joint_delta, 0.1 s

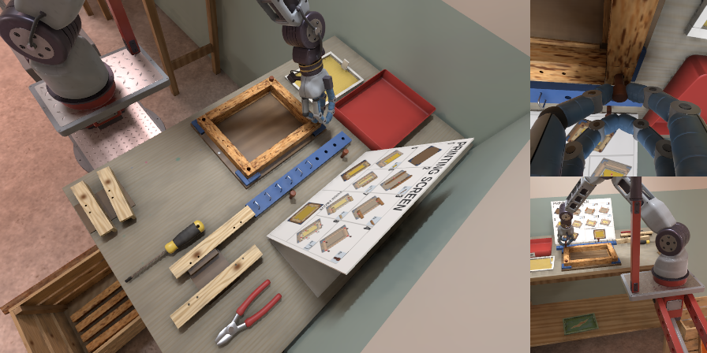R joints -49 41 94 -45 26 -13, 812 481 896, 50 11 -86, -17 98 3, 9, tips 18 -11 146, 18 14 146, -18 5 145, -18 -5 145. Torso joints 380. Base. Camera 1036 -15 1505, -27 35 -90, 65 75 10

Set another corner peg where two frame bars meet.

R499502500498499503491t500524487i500463477m500467477r500533477 B500500500
